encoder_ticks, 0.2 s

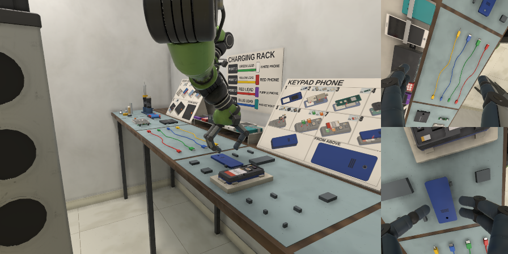R joints -38 1 76 -40 -63 -102, 435 -24 44, 0 0 -100, -91 42 0, 49, tips 0 -34 131, 12 32 131, -12 32 132. L joints 1 58 12 -1 -115 -2, 636 237 218, -10 0 -100, -100 0 10, 126, tips 0 75 145, 12 -74 147, -12 -74 147. Torso joints 817. Base. Camera -132 -477 280, 66 72 -21, 74 -68 -2
1614,2055,2916,1590,1332,883,49,0,-34,131,12,32,131,-12,32,132,2064,2704,2186,2035,736,2030,126,0,75,145,12,-74,147,-12,-74,147,817,0,0,2048

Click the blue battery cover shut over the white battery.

1618,2079,2851,1592,1423,831,49,0,-34,131,12,33,131,-12,33,132,2064,2704,2186,2035,736,2030,126,0,75,145,12,-74,147,-12,-74,147,817,0,0,2048
